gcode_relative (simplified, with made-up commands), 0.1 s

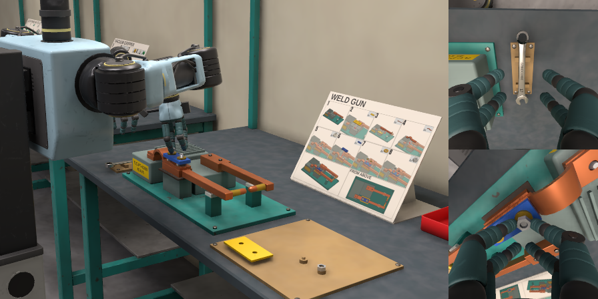R 449 122 132, 13 -11 -99, 67 74 0, 14, tips 19 -15 130, 19 16 131, -19 11 129, -19 -10 129. L 449 426 130, 3 3 -100, 11 99 3, 49, tips 19 33 131, 19 -32 131, -19 -32 131, -19 33 131. Base. Camera -524 -1289 611, 60 75 -27, 78 -63 1

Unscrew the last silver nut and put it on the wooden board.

T1 G91 G1 X-1.6 Y-1.0 Z-0.8 A-0.1 B0.0 C-6.4 S0.0
T1 M100 (index) -1.0 3.2 1.1
T2 G91 G1 X0.0 Y0.0 Z0.0 A0.0 B0.0 C0.0 S49.4
